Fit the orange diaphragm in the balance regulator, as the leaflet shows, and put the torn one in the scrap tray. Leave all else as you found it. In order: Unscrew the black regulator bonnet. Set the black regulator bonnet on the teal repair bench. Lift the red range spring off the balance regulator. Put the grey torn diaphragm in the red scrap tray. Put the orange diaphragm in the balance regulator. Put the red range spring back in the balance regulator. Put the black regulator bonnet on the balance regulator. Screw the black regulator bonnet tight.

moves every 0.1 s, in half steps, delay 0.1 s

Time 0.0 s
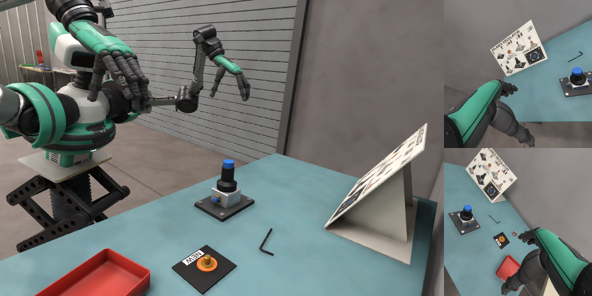C518 R449519375500600500595500469096t515488623i521606624m504606625r487607622l472604602e348505378 L505525478500600500405500531096t515512623i521394624m504394625r487393622l472396602e463539540

hold
R498498499
R495498491501502498500
R489496480502504496500
R481494466502508494500
R471494454505510493500e477518493
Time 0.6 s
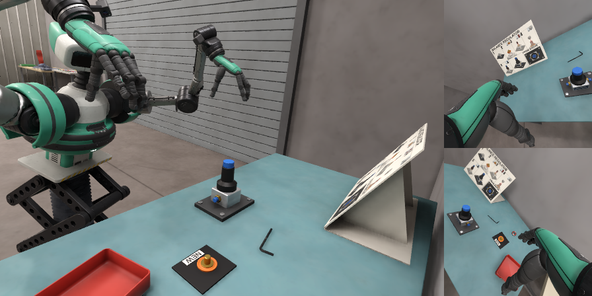C518 R449519373501600500595500468096t515488623i521606624m504606625r487607622l472604602e347506377 L505525478500600500405500531096t515512623i521394624m504394625r487393622l472396602e463539540

R464496444508512492500e471524490
R459498436508514492500e469532487
R455502430508516490500e467540484
R452512426511516489500e468550483
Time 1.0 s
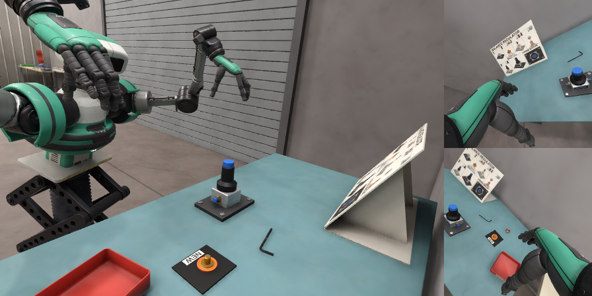C518 R443518363506600505592496461096t515488623i521606624m504606625r487607622l472604602e341511375 L505525478500600500405500531096t515512623i521394624m504394625r487393622l472396602e463539540

R454522427513516488500e473560482
R460530429515514489500e480566481
R468540437517512490500e491572479
R481550447516510492500e499570482
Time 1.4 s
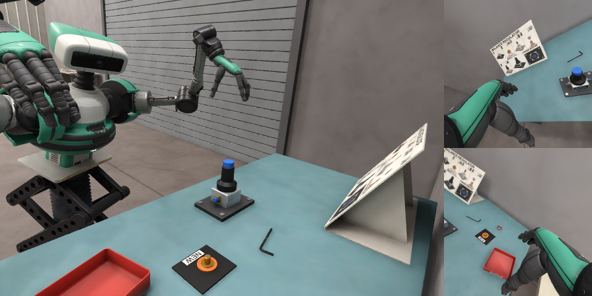C518 R432522345517597514585492448096t515488623i521606624m504606625r487607622l472604602e336525370 L505526478500600500405500531096t515512623i521394624m504394625r487393622l472396602e463540540

R497558460518504492500e514574482
R515558474518500492500e532574481
R535558488518496494500e542570483
R555552508515492495500e555562488
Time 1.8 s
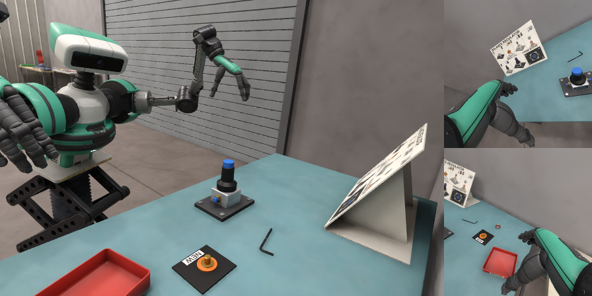C518 R432533337525593527583494444096t515488623i521606624m504606625r487607622l472604602e339541366 L505525478500600500405500531096t515512623i521394624m504394625r487393622l472396602e463540540

R573536528510486496500e571550490
R588528545507482499500e585538494
R600514561503480499500e593526499
R614506581498478499500e603516508
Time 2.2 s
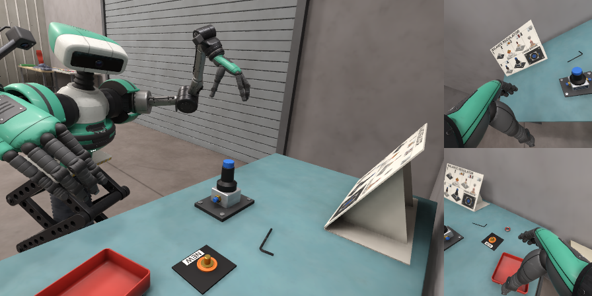C518 R447543342524590538588497452096t515488623i521606624m504606625r487607622l472604602e354552364 L505526478500600500405500531096t515512623i521394624m504394625r487393622l472396602e463540540

R623508600495474502500e612506516
R627510613491472505500e613494525
R623512622489474506500e609490534 L499500502
R612508626484476507500e600482541
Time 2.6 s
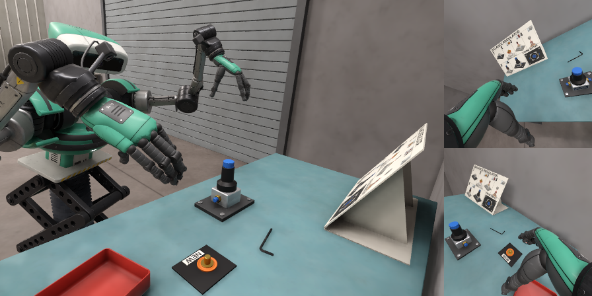C518 R472545362514591538595498470096t515488623i521606624m504606625r487607622l472604602e378554368 L505525478500600500405500531096t515512623i521394624m504394625r487393622l472396602e463539540

R596502628481478505500e590474544
R581494624479478504500e580468548
R567490616477480503500e570466550
R555486607478484502500e557468550
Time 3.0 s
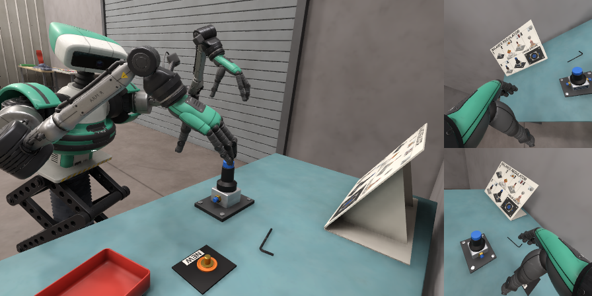C518 R494546389503596527599501488096t515488623i521606624m504606625r487607622l472604602e399548378 L505525478500600500405500531096t515512623i521394624m504394625r487393622l472396602e463539540

R543488595478486500500e548470546
R533488583478488500500e539470542
R526486569481490499500e530472536
R518488555484492498500e523478529
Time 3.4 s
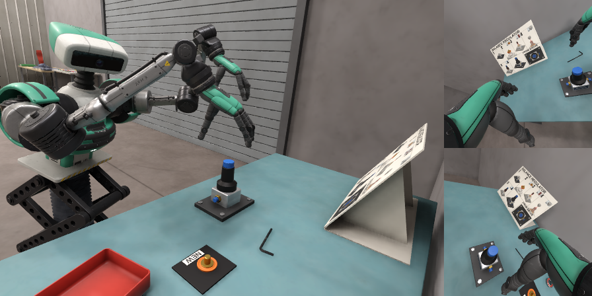C518 R503543410499599510600501499096t515488623i521606624m504606625r487607622l472604602e410540388 L505525478500600500405500531096t515512623i521394624m504394625r487393622l472396602e463539540

R514492540487494499500e516484524
R506494526492496499500
R501496513
hold
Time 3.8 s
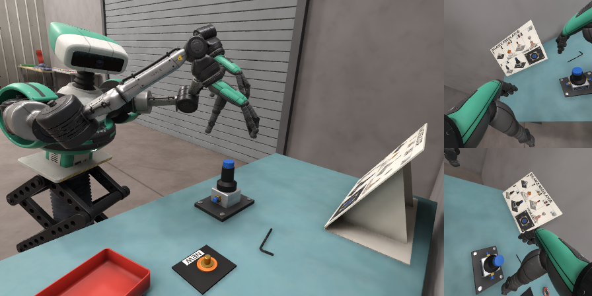C518 R507541419499600500600501504096t515488623i521606624m504606625r487607622l472604602e414536394 L505525478500600500405500531096t515512623i521394624m504394625r487393622l472396602e463539540

R500500500
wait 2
Rm500499500
Ri498500500m500488501r500494501l500499500
Ri496500500m500457488r500467498l502482507
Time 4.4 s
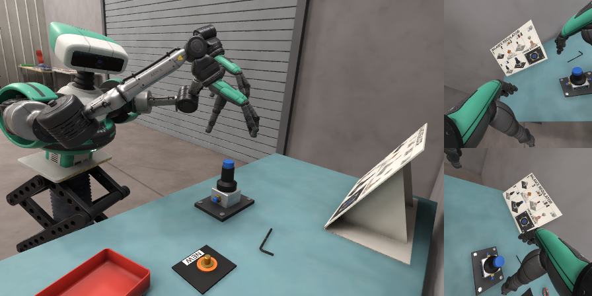C518 R507541420500600500600500504096t515488623i521606624m504606625r487607622l472604602e414536394 L505525478500600500405500531096t515512623i521394624m504394625r487393622l472396602e463539540

Ri495500500m501442464r502438474l505451500
Rm502456455r502445453l507438474
Ri498500500m502480465r503469452l505456455
Rm501495485r501493472l503484459
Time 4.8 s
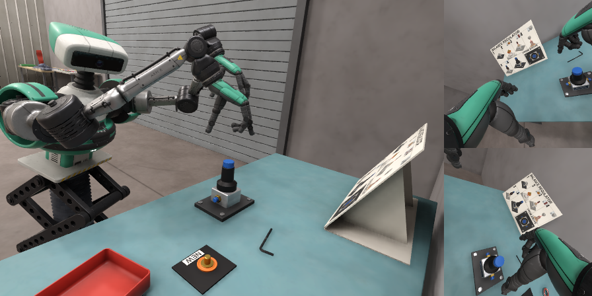C518 R507541420500600500600500504073t515488623i516605624m505548593r489546597l476554602e414536394 L505525478500600500405500531096t515512623i521394624m504394625r487393622l472396602e463539540

Rm501498493r500499491l500499480
Rm500500496r500500498
Rr500500497l501500501
Ri501500500m499501508r500500501l501500502
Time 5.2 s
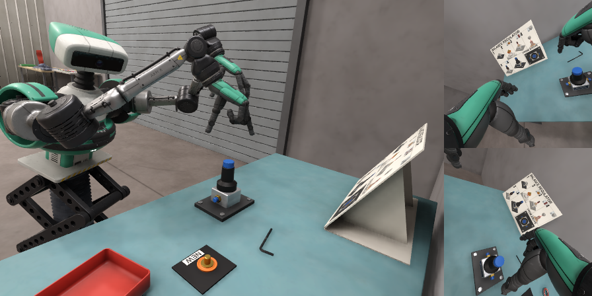C518 R507541420500600500600500504072t515488623i515605624m506543576r490539570l478538561e414536394 L505525478500600500405500531096t515512623i521394624m504394625r487393622l472396602e463539540

Ri503500500m498512532r500502521l501499514
Ri505501500m498533546r498519545l499510535
Rm499554538r496554549l494541544
Rm500547518r497564530l492563526
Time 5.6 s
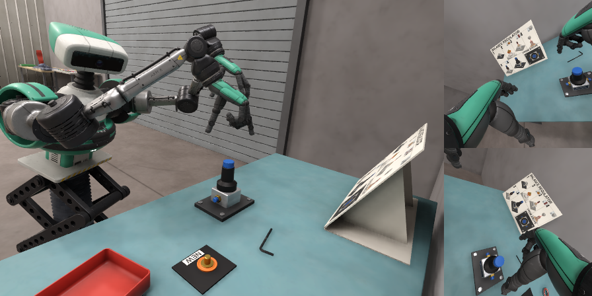C518 R507541420500600500600500504077t515488623i518605624m504554607r490541592l480537578e414536394 L505525478500600500405500531096t515512623i521394624m504394625r487393622l472396602e463539540

Rm500529504r500542508l493551506
Rm500514499r501518498l499526494
Rr501508498l501508496
R500500500500502500500t500505502i500490502m500493500r500498499l501493503
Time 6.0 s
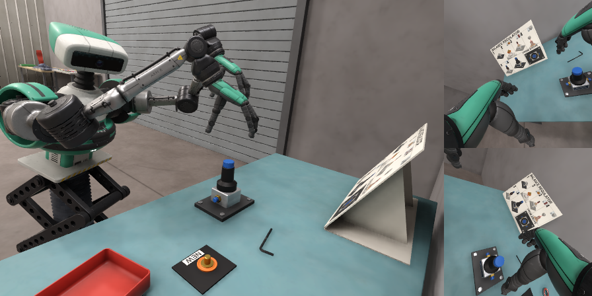C518 R507541420500600500600500504096t515488623i521606624m504603626r487601622l471599605e414536394 L505525478500600500405500531096t515512623i521394624m504394625r487393622l472396602e463539540

R500502500500508500500t500510501i500485501m500487500r500490500l500495503
R500506500500514500500t500511501i500485501m500487500r500488500l500496502
R500510500500518500500t500512500i501489500m500488500r500488500l500496502
R500514500500524500500i501495500m500495500r500495500l500493502
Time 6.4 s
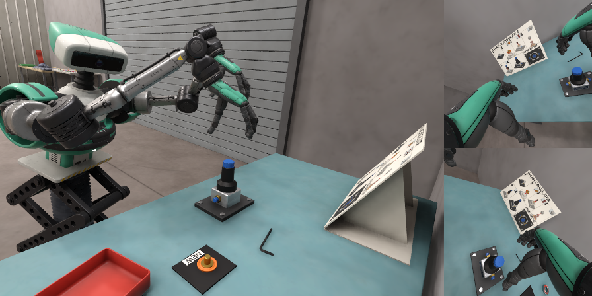C518 R507542420500600500600500498082t515495624i520592625m504593625r487595622l472595607e414537394 L505525478500600500405500531096t515512623i521394624m504394625r487393622l472396602e463539540

R500516500500530500500i500496500m500495500r500495500l500493502
R500518500498534499500t500503498r500497500
R500520500498534499500t500501500i500497500m500497500r500497500
R501520503500534500500t500514500i500491500m500495500
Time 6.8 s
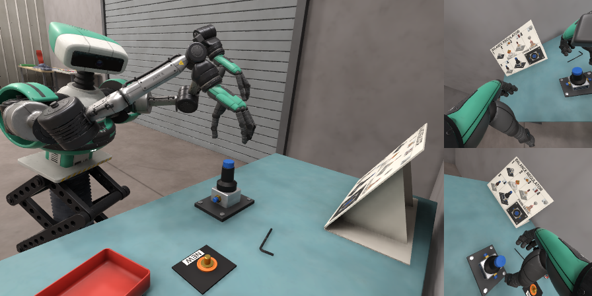C518 R507546419500600500597500477066t515504624i521586625m504586625r487587622l472588609e415538394 L505525478500600500405500531096t515512623i521394624m504394625r487393622l472396602e463539540

R501520503500534500500t500503500i500499500m500499500
R501520503500534500500i500503500m500501500
R500520500500534500500i500505500e508496512
R500520500500534500500
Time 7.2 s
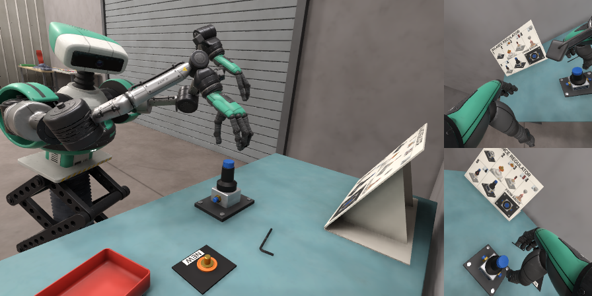C518 R507550420501600500590499456056t515512624i521581626m504583625r487586622l472588609e416539396 L505525478500600500405500531096t515512623i521394624m504394625r487393622l472396602e463539540

R500518500500534500500
R500520500499534502500
R502520501499534502500
R502518501498532499500
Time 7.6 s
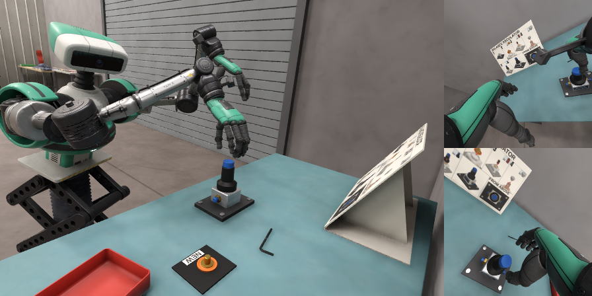C518 R507555420500600500573500432061t515509624i521585626m504585625r487586622l472588609e418538400 L505525478500600500405500531096t515512623i521394624m504394625r487393622l472396602e463539540

R500516500498528499500
R498514499500522500500
R500508500500516500500
R500504500500510500500
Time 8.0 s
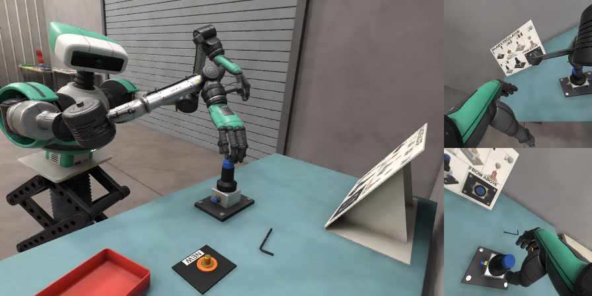C518 R508559419501600500557500418061t515509624i521585626m504585625r487586622l472588609e421539404 L505525478500600500405500531096t515512623i521394624m504394625r487393622l472396602e463539540

R499500502500504500500
hold
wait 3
R500502500t500505500i500495500m500495500r500495500l500495500
R499506502t500510500m500498500
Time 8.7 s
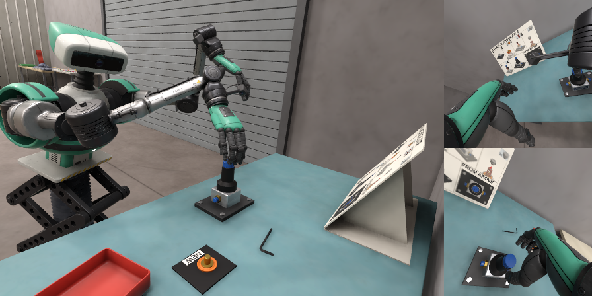C518 R508559420500600500553500415061t515509624i521585626m504585625r487586622l472588609e422539405 L505525478500600500405500531096t515512623i521394624m504394625r487393622l472396602e463539540

R500510504t500502500i500499500r500499500l500498500
R500512504t500505500i500497500m500498500r500498500l500499500
R500516506t500498500i500499500
R500520506i500499500l500499500
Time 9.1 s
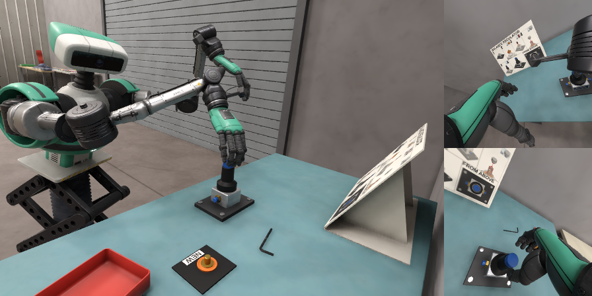C518 R508561420500600500553500415053t515514624i521581626m504582625r487583622l472584609e422540405 L505525478500600500405500531096t515512623i521394624m504394625r487393622l472396602e463539540

R500522504
R499522502
R498522499
R498522499e497504492
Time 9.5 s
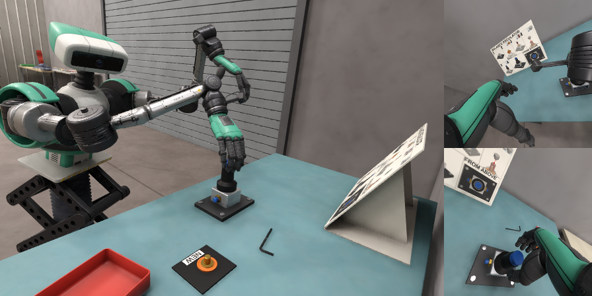C518 R508566421500600500553500415052t515514624i521580626m504580625r487581622l472583609e422543405 L505525478500600500405500531096t515512623i521394624m504394625r487393622l472396602e463539540

R500520500
R500514500
R500512500
R500508500
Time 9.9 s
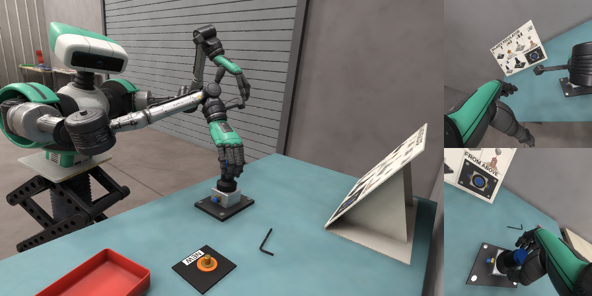C518 R508570421500600500553500415052t515514624i521580626m504580625r487581622l472583609e421544404 L505525478500600500405500531096t515512623i521394624m504394625r487393622l472396602e463539540

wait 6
R498498499
hold
hold
hold
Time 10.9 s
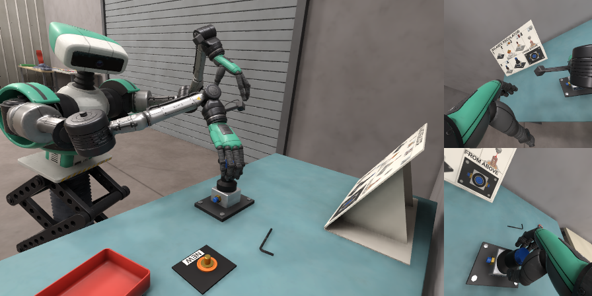C518 R508571421500600500553500415052t515514624i521580626m504580625r487581622l472583609e421545403 L505525478500600500405500531096t515512623i521394624m504394625r487393622l472396602e463539540

Rt500505500i500494500m500494500r500494500l500494500
Rt500511500i500489500m500489500r500489500l500489500
Rt500511500i500489500m500489500r500489500l500489500
Rt500509499i500496499m500498499r500494500l500495500
Rt502521494i500491497m500497498r500497500l500497500
